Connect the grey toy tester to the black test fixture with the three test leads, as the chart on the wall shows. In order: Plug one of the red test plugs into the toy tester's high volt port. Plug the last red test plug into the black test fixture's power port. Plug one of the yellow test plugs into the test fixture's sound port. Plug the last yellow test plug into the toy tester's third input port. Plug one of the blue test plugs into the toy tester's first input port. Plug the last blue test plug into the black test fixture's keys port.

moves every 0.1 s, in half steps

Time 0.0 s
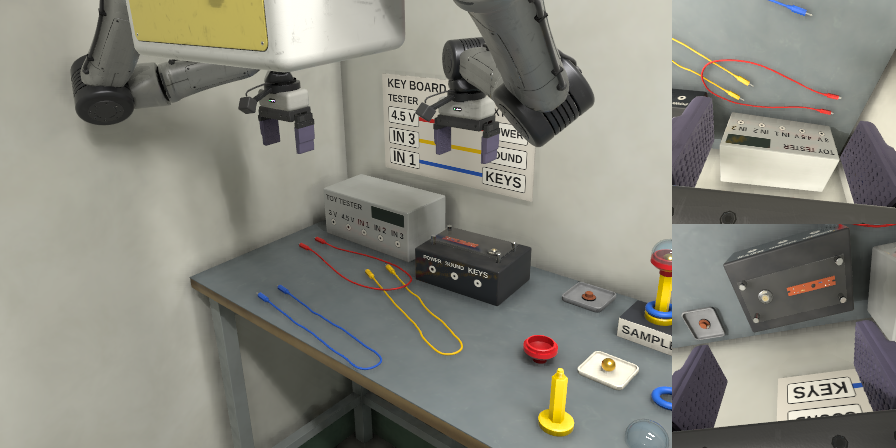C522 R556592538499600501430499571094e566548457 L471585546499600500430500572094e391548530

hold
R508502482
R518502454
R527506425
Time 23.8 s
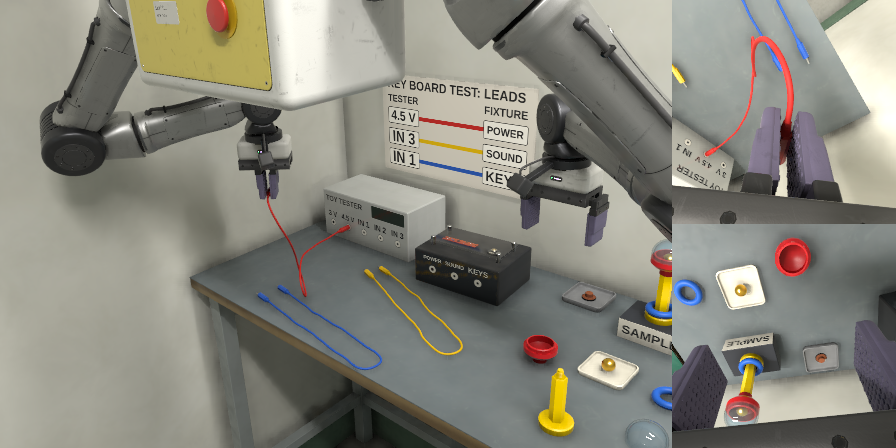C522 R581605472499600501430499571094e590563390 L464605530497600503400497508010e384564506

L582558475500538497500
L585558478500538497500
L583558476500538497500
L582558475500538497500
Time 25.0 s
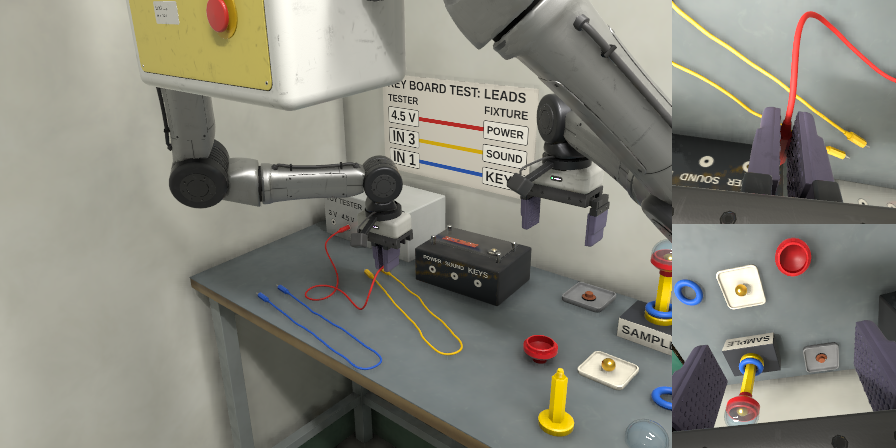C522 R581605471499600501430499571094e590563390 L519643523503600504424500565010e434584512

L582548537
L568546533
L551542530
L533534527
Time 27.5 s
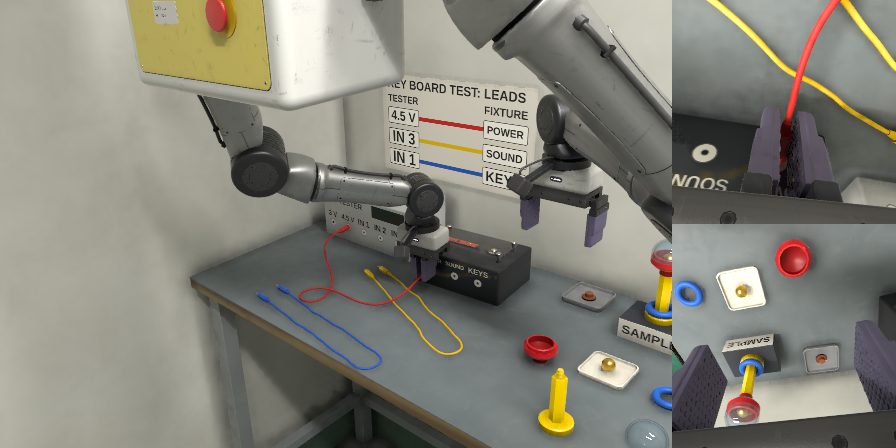C522 R581605471499600501430499571094e590563390 L536655536502600503424500565010e460582516

L513496518
L515496519
L515494519
hold
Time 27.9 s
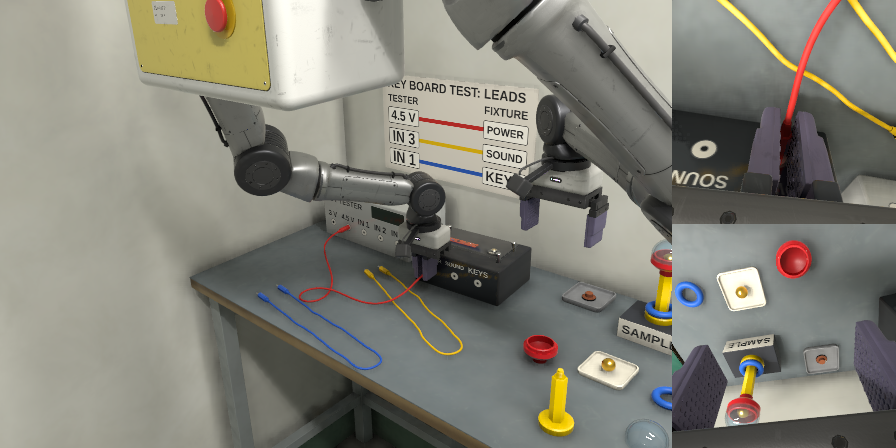C522 R581605471499600500430499571094e590563390 L537655537502600503424500565010e462581517

hold
hold
L508496512
L504498507
L501500501
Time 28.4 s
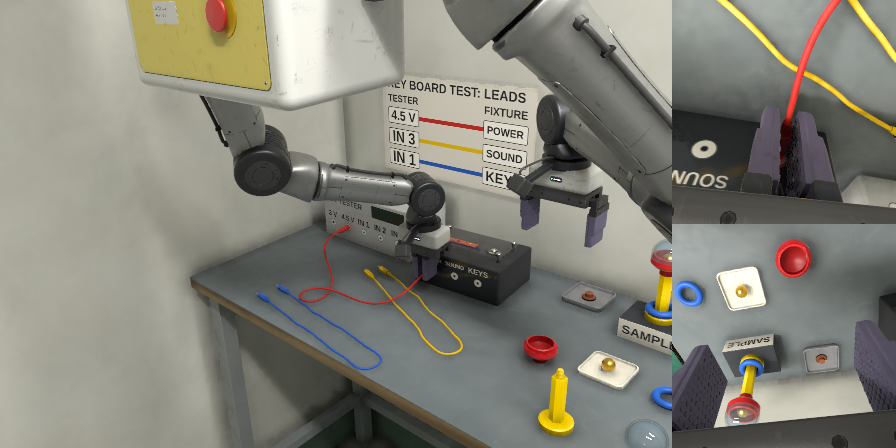C522 R581605471499600501430499571094e590563390 L537655537502600503424500565010e461582516

L499500499
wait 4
L497500497
hold
hold
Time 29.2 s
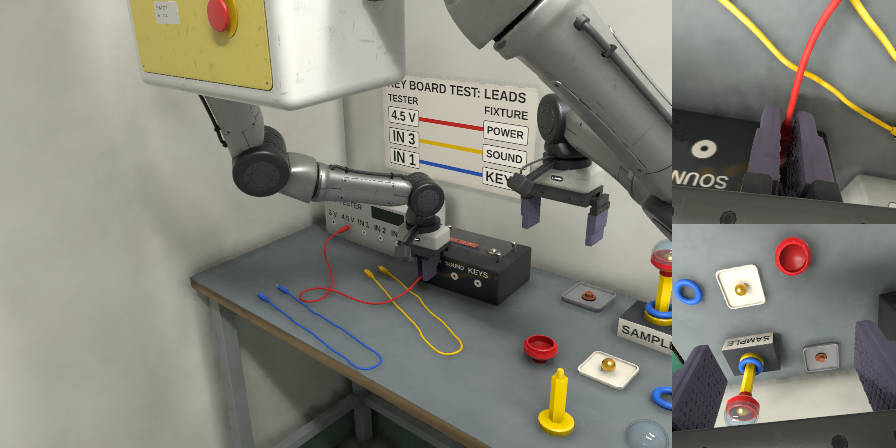C522 R581605472499600501430499571094e590563390 L537655537503600504424500565010e460582516

hold
L496500498
L497502500500500500516
hold
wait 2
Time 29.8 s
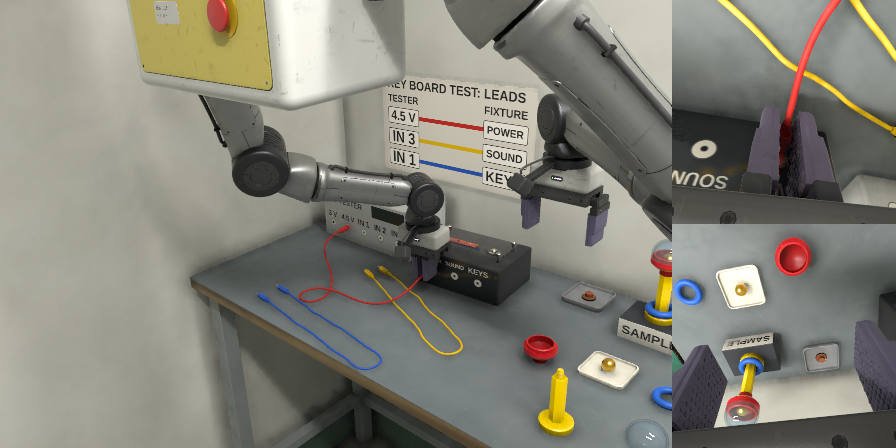C522 R581605472499600501430499571094e590563390 L537656537503600504424500565015e460582516

hold
hold
hold
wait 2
L492472491500494500500
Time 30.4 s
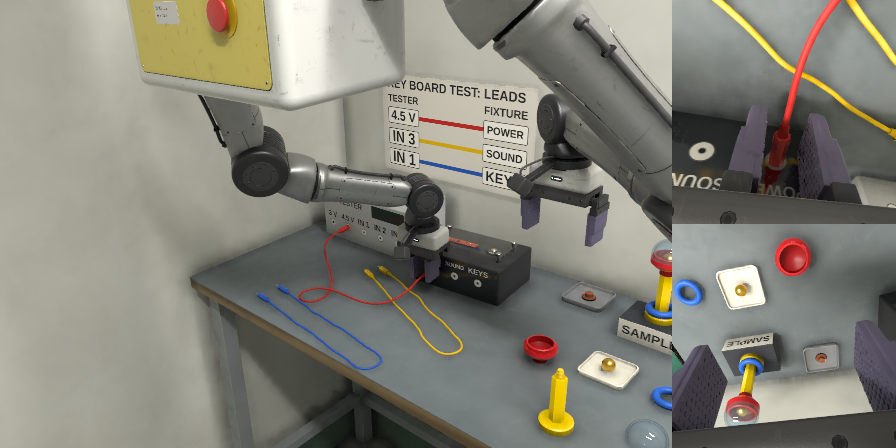C522 R581605471499600501430499571094e590563390 L536656537503600504424500565026e460582516

L484448482500486500520
L477450478499478501500e462508494
L479464476499470501500
L477474478499466501500
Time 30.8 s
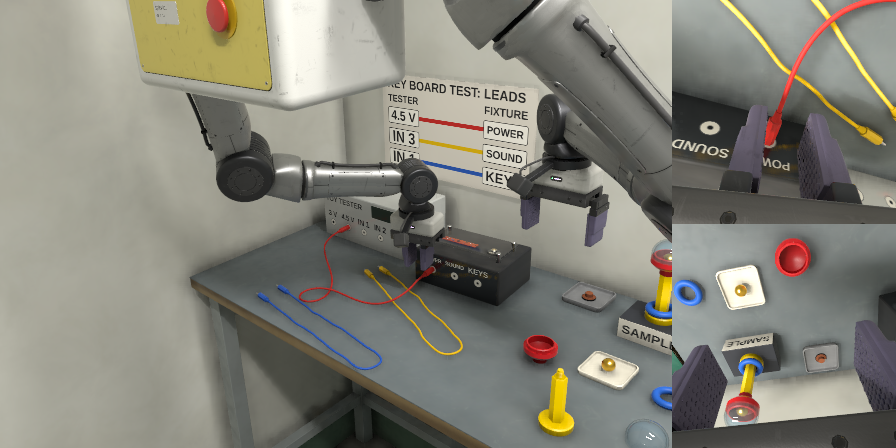C522 R581605472499600501430499571094e590563390 L533646533502600504415500553028e453584514

L474480477497464500500
L474486486497464500500
L476490497499462501500
L478492509499462501500
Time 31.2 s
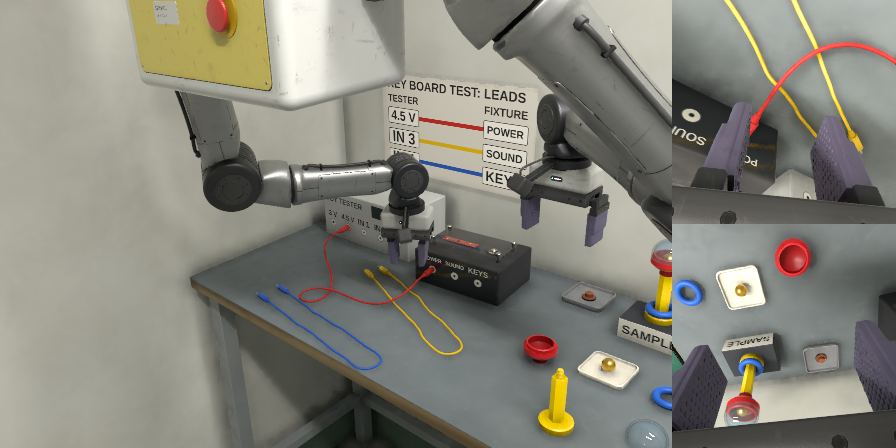C522 R581605471499600501430499571094e590563390 L527643530501600503404500528046e448586508

L481496517499464501500
L483498529499464501500
L485500535499464499500
L484500536499464499500
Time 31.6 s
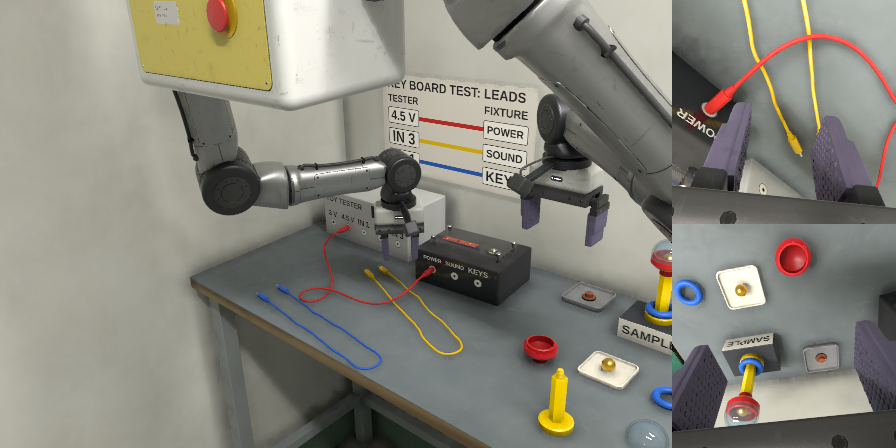C522 R581605472499600501430499571094e590563390 L524642536501600502400501501046e447586506

L483500534499464501500
L484498536499462501500
L487498536499462501500
L485500535499464501500e501498504
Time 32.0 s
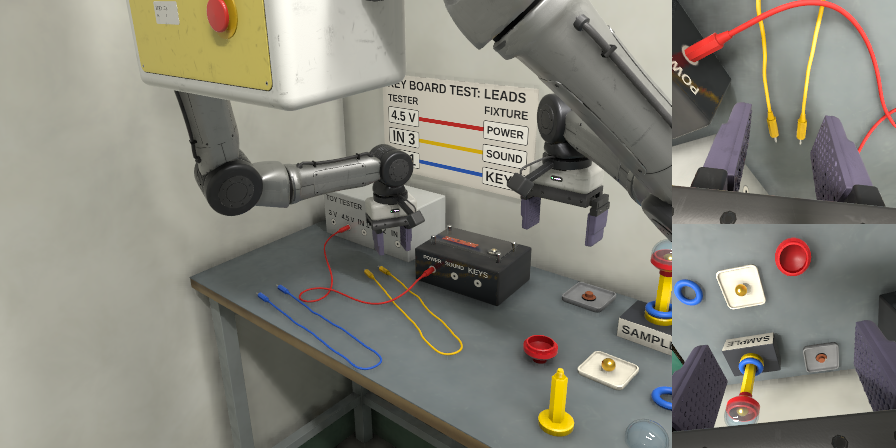C522 R581605472499600501430499571094e590563390 L520642544500600500404500473046e448586506

L485504535500466500500
L491518538500470500500
L501534537499476499500
L511546530
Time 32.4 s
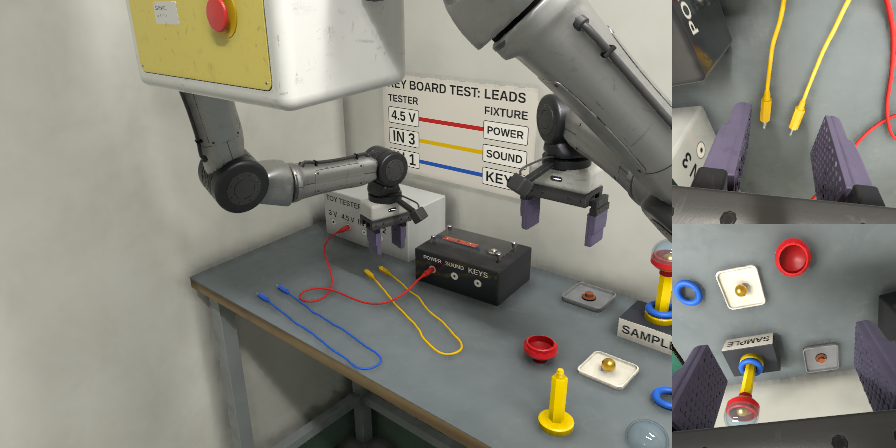C522 R581605471499600501430499571094e590563390 L518646552500600499412500452046e450586508

L516548521500496500500
L511532512
hold
hold
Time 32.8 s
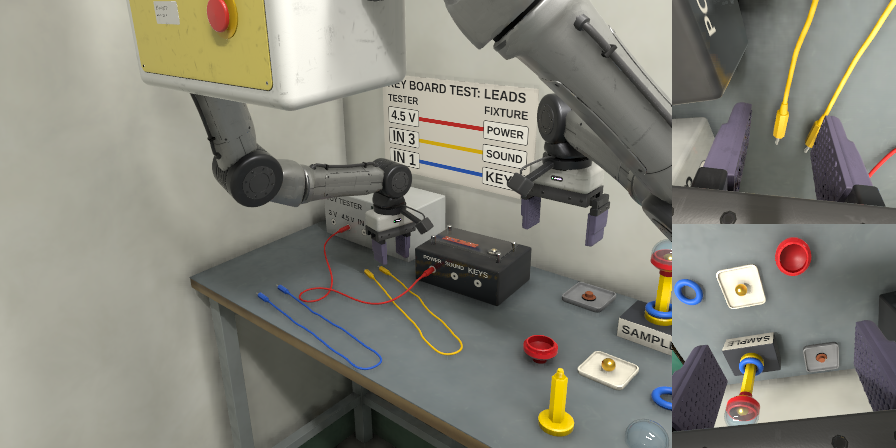C522 R581605472499600501430499571094e590563390 L521652555500600499413500451046e455585510

hold
L493520507504498502481
L485538513505496503500
L485542513505496503500
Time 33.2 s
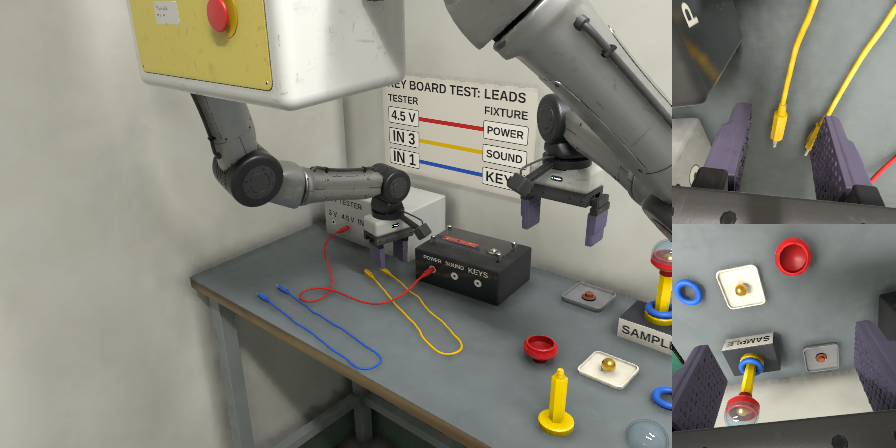C522 R581605471499600501430499571094e590563390 L519657556499600501414499450042e456585510

L490536509505498503500
L496528504
L499518501
L499512501
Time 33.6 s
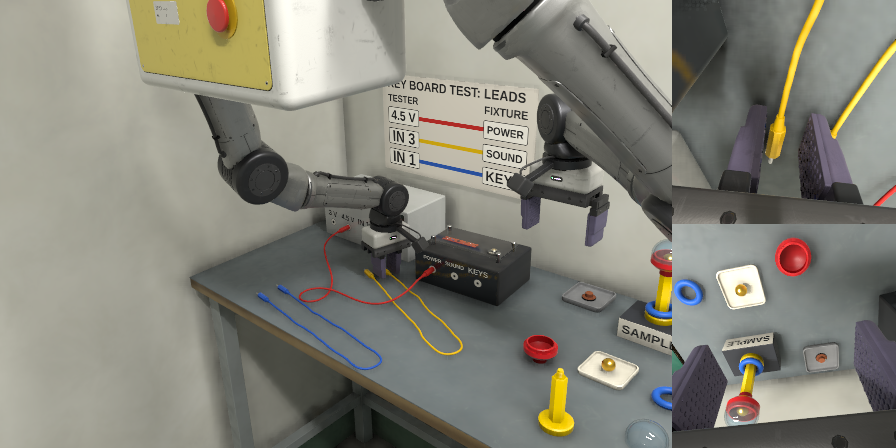C522 R581605471499600501430499571094e590563390 L517663557497600504414499449027e458584511

L499508501
L500506500
L500506500
hold
L500504500500500500473
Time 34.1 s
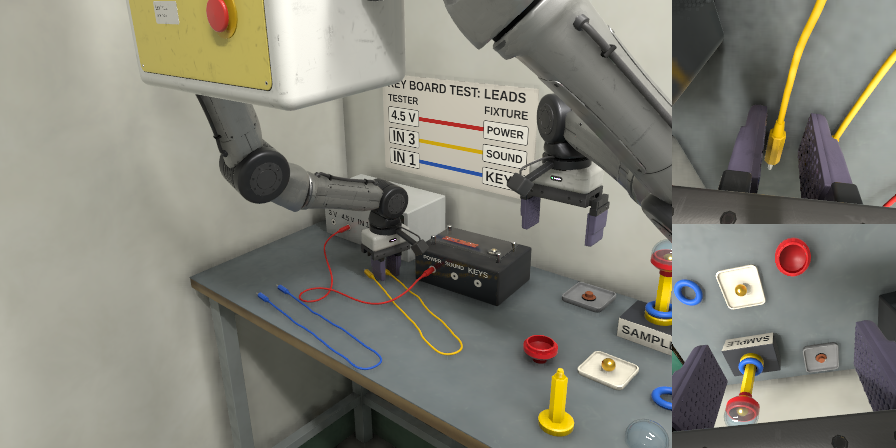C522 R581605472499600501430499571094e590563390 L517664558497600503414500449027e458584511

hold
hold
hold
hold
hold
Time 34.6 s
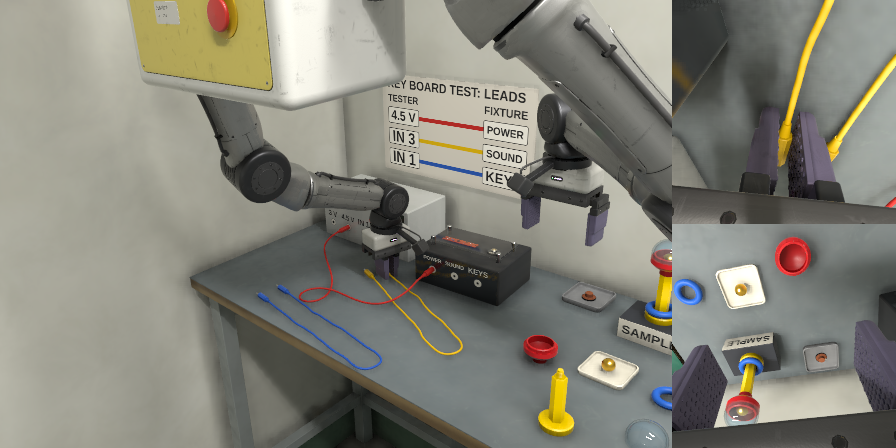C522 R581605472499600501430499571094e590563390 L518664558497600503414500449011e459584511

hold
hold
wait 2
L497500497
L497496497
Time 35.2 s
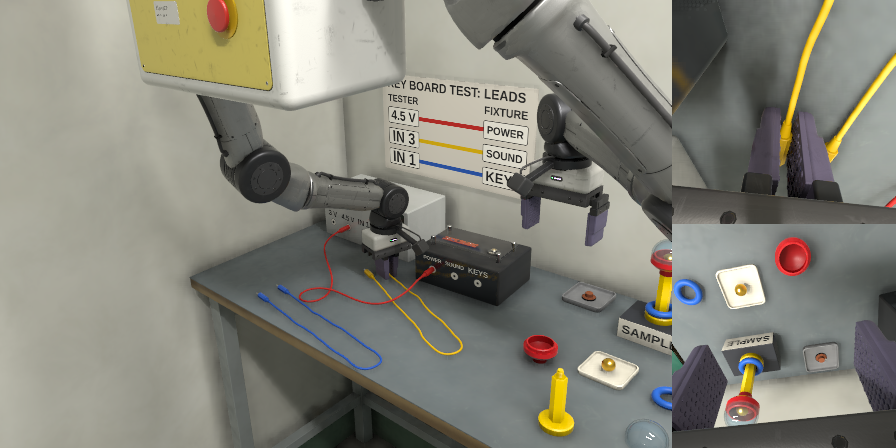C522 R581605472499600501430499571094e590563390 L517664558497600504414500449010e459584511

L499486499
L500474500500502500500
L503466497500514500500
L506462492500528500500
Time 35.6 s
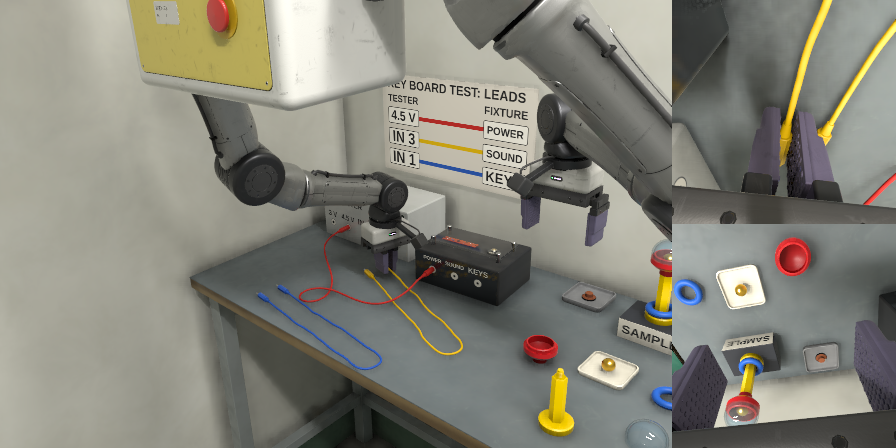C522 R581605472499600501430499571094e590563390 L517659557498600504412500452010e456584510

L517462477500536500500
L525466462500538500500
L530470452500540500500e489502497
L530472449500540500500e492500500
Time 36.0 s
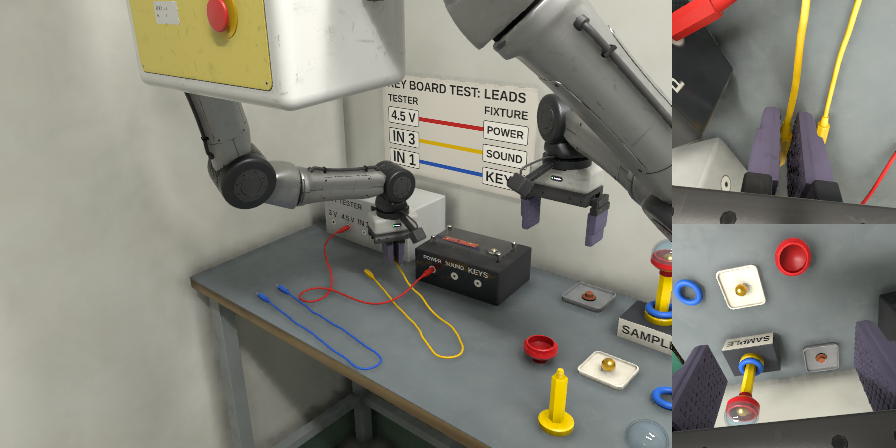C522 R581605471499600501430499571094e590563390 L522652550499600505402500479010e452585510

L530476449500540500500
L531480448500538500500
L534486445500538500500
L534490442499538501500
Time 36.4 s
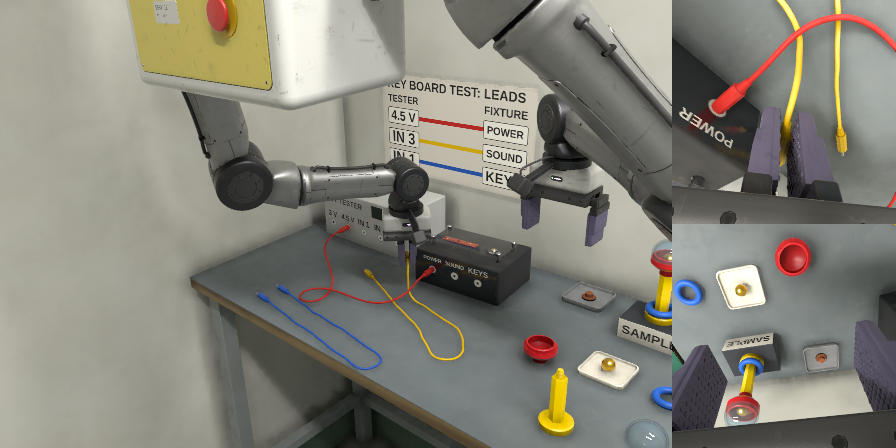C522 R581605471499600501430499571094e590563390 L529647538500600506400500508010e453585508

L534496442499540501500
L536500444499540499500
L534506448499538499500
L532514455500538500500
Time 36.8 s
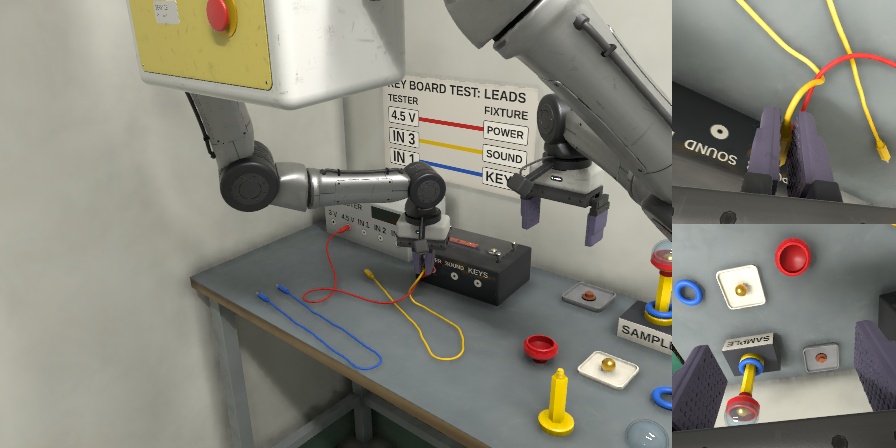C522 R581605471499600501430499571094e590563390 L536647526502600505407500536010e456585507

L531522472500538500500
L527528492500536500500
L524530508500532500500
L520530514499526499500
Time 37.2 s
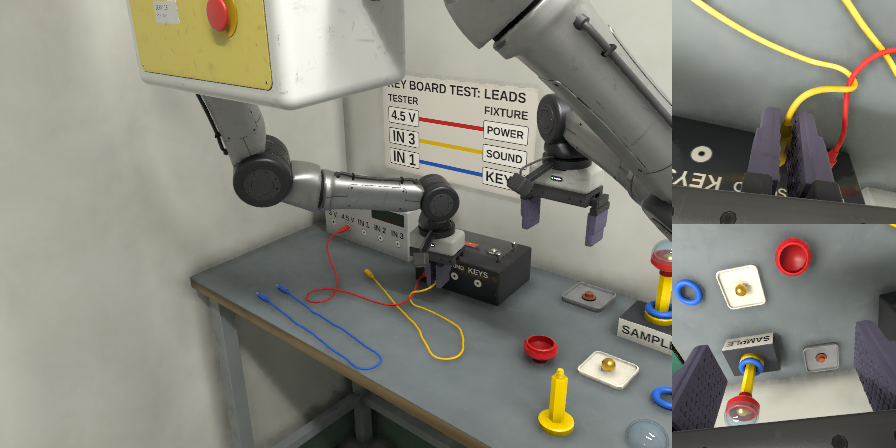C522 R581605472499600501430499571094e590563390 L542653523502600504420499559010e463584508

L512518511499516499500
hold
hold
hold
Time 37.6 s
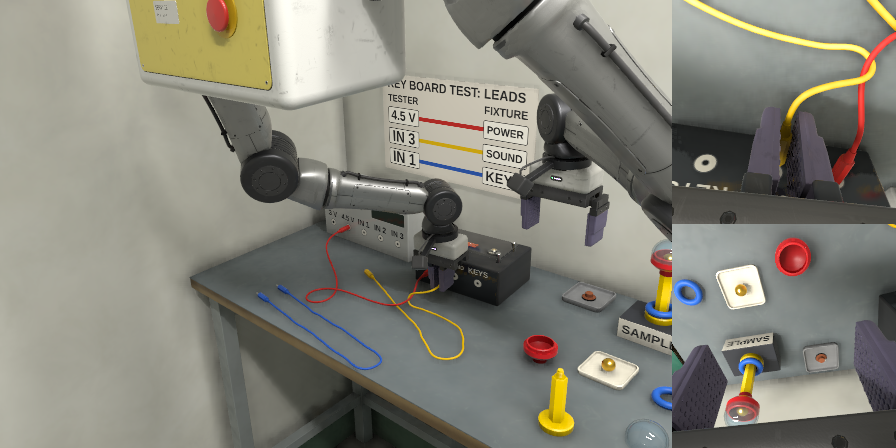C522 R581605472499600501430499571094e590563390 L543655525503600504424500565010e465583510

L500502500
hold
L501500501501502501500
L504500502501506501500
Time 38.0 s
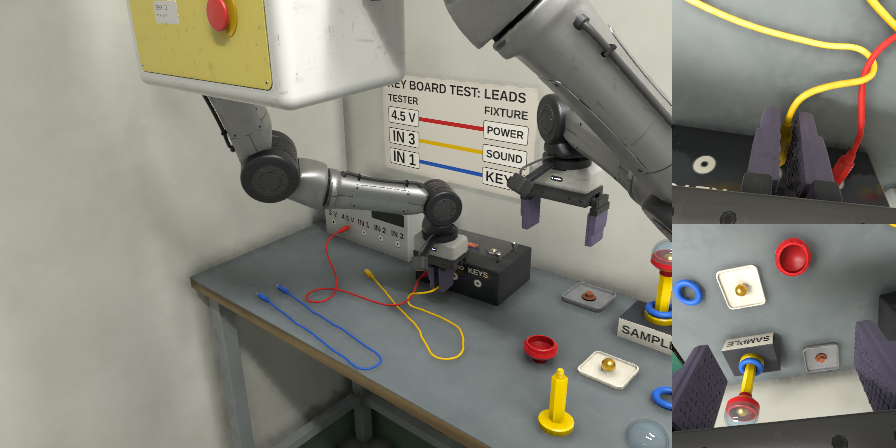C522 R581605471499600501430499571094e590563390 L543655525503600504424500565010e466583510

L505500503
L505500506
L508500509
L508500509
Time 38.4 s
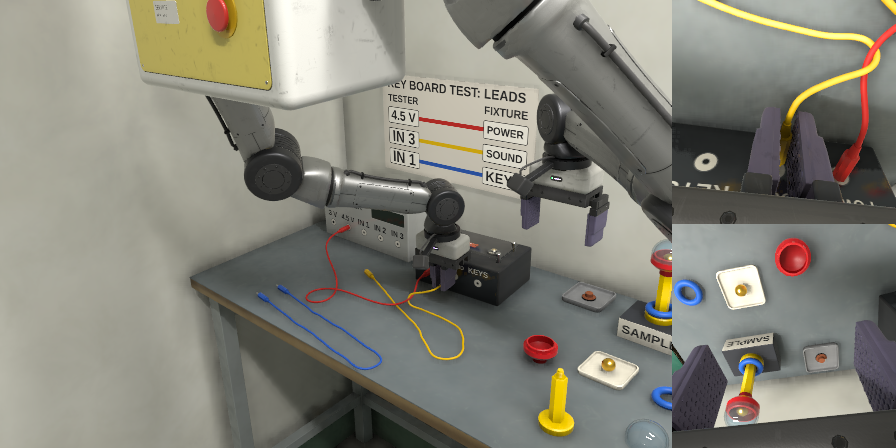C522 R581605471499600501430499571094e590563390 L545656526502600504426499567010e467582510

L507498507
hold
hold
L507498507
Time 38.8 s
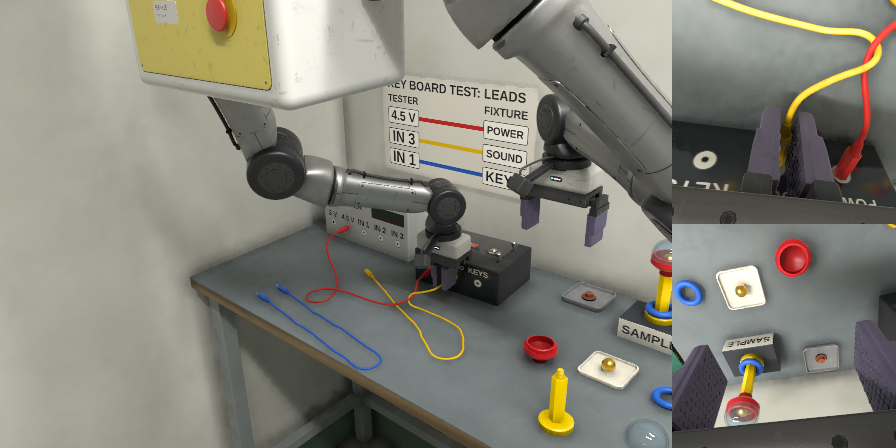C522 R581605471499600501430499571094e590563390 L545656527502600504426499567010e468582511

L509500510
L511498512
L511498512
L513496515
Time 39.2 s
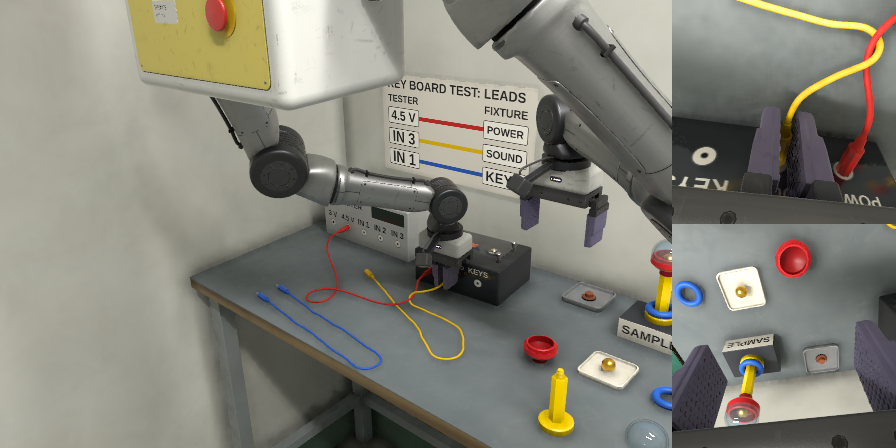C522 R581605471499600501430499571094e590563390 L546655527502600504426499567010e470581511

L515494516
hold
hold
hold
L505496506
